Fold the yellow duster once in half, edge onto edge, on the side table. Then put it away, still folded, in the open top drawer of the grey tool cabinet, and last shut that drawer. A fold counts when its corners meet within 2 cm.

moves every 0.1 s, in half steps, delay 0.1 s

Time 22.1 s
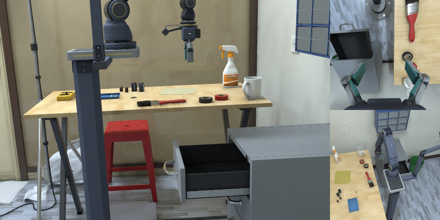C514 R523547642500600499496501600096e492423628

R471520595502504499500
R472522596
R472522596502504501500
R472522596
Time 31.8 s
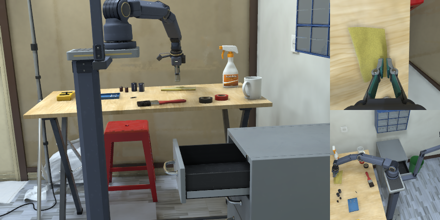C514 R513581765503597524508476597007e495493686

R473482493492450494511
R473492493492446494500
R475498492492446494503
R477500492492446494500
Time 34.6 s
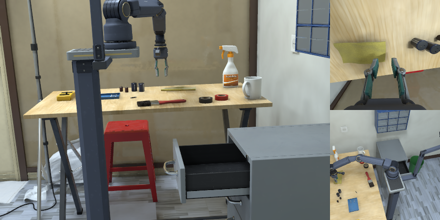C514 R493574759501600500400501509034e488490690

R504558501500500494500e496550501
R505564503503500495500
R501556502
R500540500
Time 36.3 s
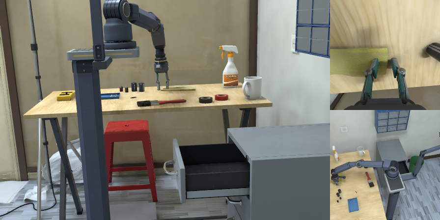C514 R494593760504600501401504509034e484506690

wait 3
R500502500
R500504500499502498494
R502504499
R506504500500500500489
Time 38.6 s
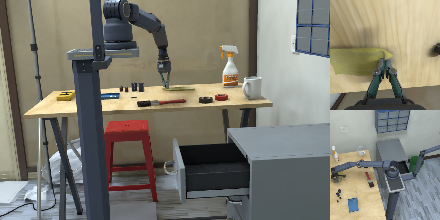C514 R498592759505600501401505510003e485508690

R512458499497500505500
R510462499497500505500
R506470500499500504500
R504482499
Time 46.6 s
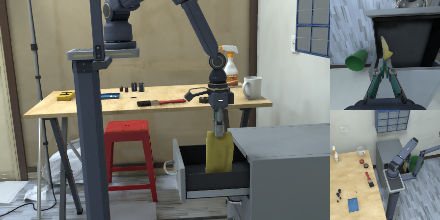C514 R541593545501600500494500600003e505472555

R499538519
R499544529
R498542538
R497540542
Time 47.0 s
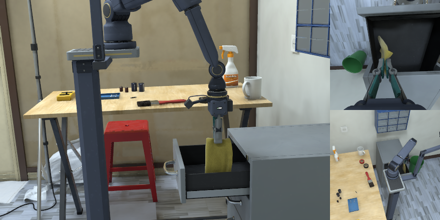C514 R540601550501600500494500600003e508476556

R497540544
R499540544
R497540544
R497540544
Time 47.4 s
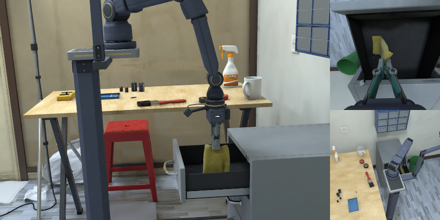C514 R540610560501600500494500600003e516482563

R497540542
R497540544
R497540544
R498538540
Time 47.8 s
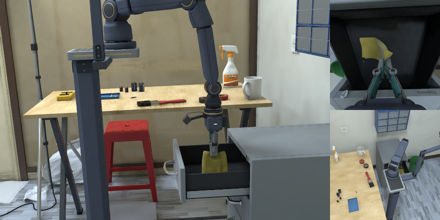C514 R539620570500600500494500600003e523489571

R498534540
R497530536
R499528533
R499528533
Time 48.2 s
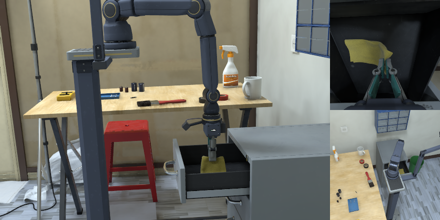C514 R539627578500600500494500600003e529495579

R498528532
R496528532
R499526533
R500524531
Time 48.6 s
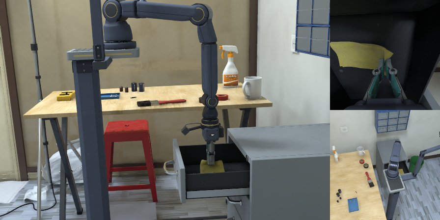C514 R538633585500600500494500600003e531501587

R499522527
R498512515
hold
hold
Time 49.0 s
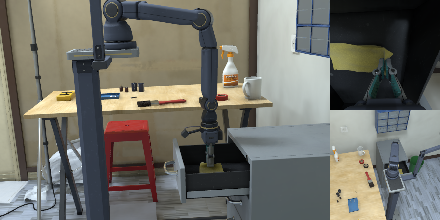C514 R538637590501600500494500600003e533506592

hold
R500500500500500500519
hold
hold
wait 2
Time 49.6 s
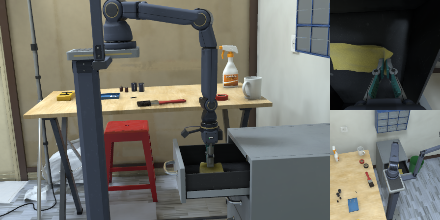C514 R538637590501600500494500600006e533506592

hold
hold
hold
R501490502
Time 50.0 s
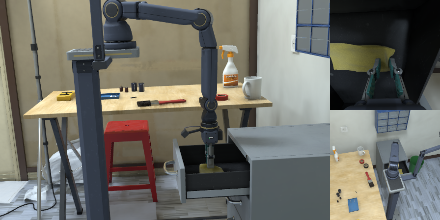C514 R538637590501600500494500600022e533506592

R501472504
R499458502
R496450501500500500505
R491438496
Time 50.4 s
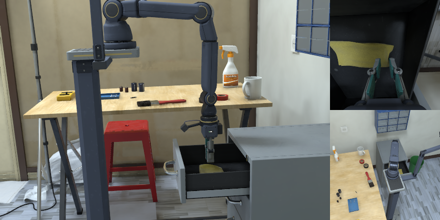C514 R538630590501600500494500600022e534500593

R484424488
R475416482
R465412478501500502505
R447428473501500502505
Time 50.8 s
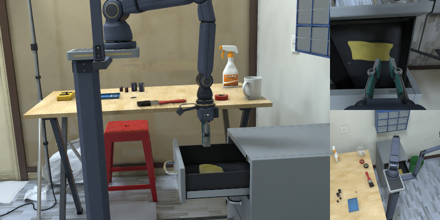C514 R533613587501600500494500600022e533484592

R425456466501500502505
R412480463500500500505
R405494461e494508479
R402500460501500502497e495520474
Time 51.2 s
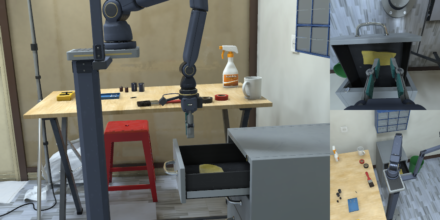C514 R517604580501600500494500600027e529473587

R403500462e491526465
R407500463
R412502463
R426502470
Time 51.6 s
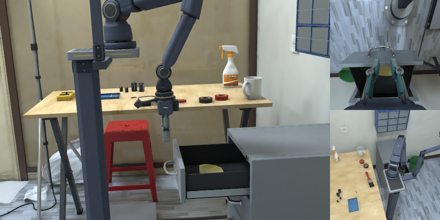C514 R496604572501600500494500600027e527479580

R445500479
R465500486
R486500493
hold
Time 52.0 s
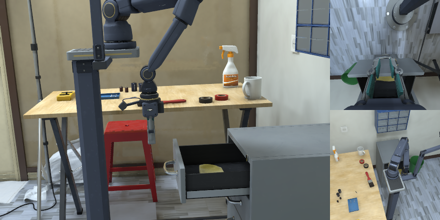C514 R485604568500600500494500600024e524483572

hold
R502522499
R502548499
R500572500
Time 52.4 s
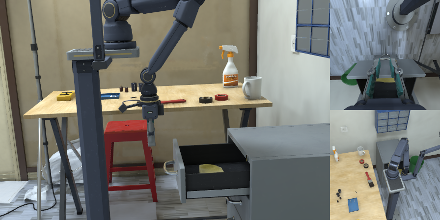C514 R485608568500600500494500600024e524485572

R502586499
R502586499
R504574499
R515550500
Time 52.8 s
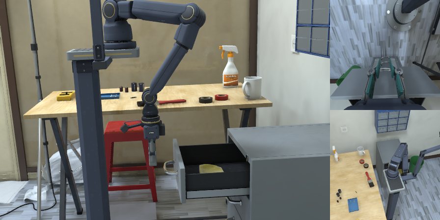C514 R486626568500600500494500600024e523503571

R525526502
R532510502
R535502501
R542498501
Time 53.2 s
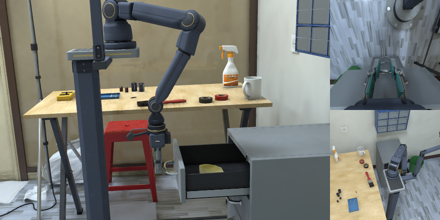C514 R491631568500600500494500600024e523508572

R550498503499500498500
R569498504
R586498506
R597498507
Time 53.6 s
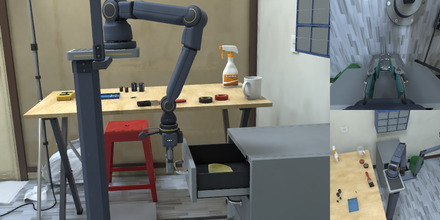C514 R503631568499600500494500600024e525504574

R599498507
R597498505
R599498505
R597498505
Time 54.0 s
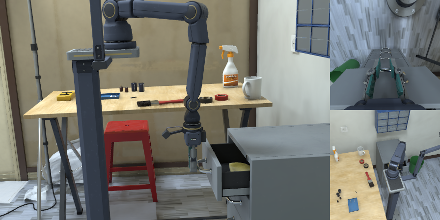C514 R523631570499600500494500600024e526500575

R590496505
R573496503
R552496503
R527498501
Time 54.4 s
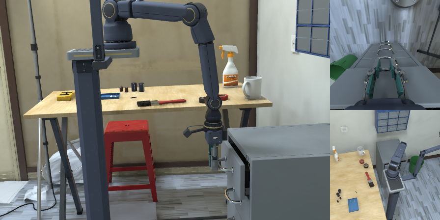C514 R541631571499600500494500600024e525501573

hold
hold
R500500500
hold
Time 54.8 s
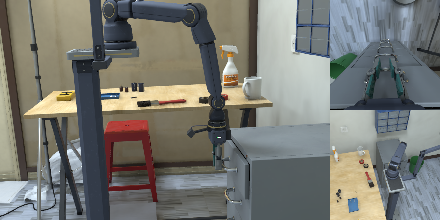C514 R543631571500600500494500600024e525502573

R504500501
R511500501
R515500500
R511500501
R509500502
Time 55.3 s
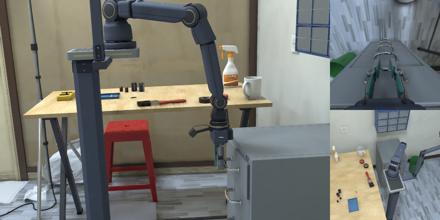C514 R545631571501600500494500600024e525502573

R511500501
R510500499
R511500501
R513500501
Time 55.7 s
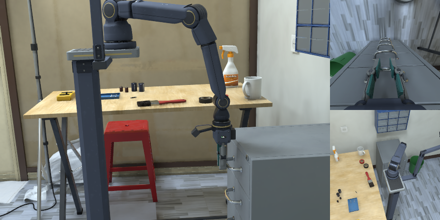C514 R547631571500600500494500600024e525503573

R517500502
R500500500500500500500
R500500500499500498500
hold
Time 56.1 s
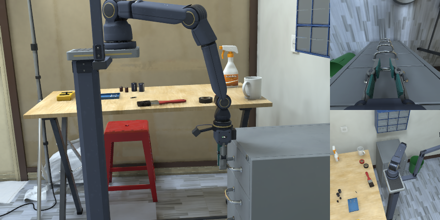C514 R547631571499600500494500600024e525503573

hold
hold
hold
R481494499499500498507
R460486496499500498524
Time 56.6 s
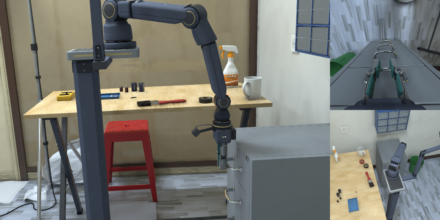C514 R547631571500600500494500600024e525503573

R445468496
R441448497500500500540
R451426496500500500540
R464412497501500502540
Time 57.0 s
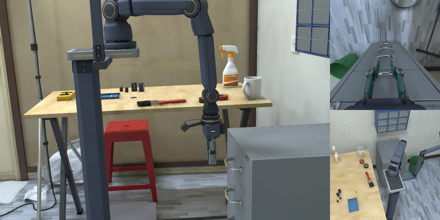C514 R536624570501600499494501600032e526493574

R473412499502500501540
R477420500501500502540
R484436500501500502538
R487456499
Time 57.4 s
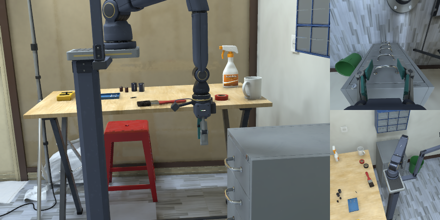C514 R529605570501600500494501600067e523473574

R493478498
hold
hold
hold
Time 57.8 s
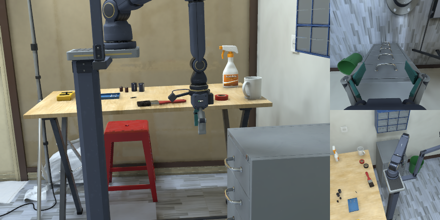C514 R528599570501600500494500600096e520467574

hold
hold
hold
hold
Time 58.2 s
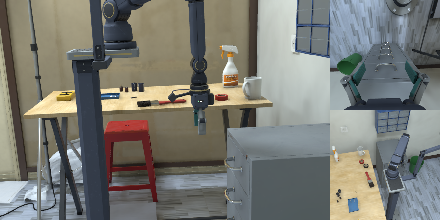C514 R528599570500600500494500600096e520468573

hold
hold
hold
hold
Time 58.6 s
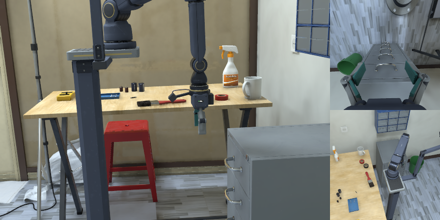C514 R528599570500600500494500600096e520468573

done
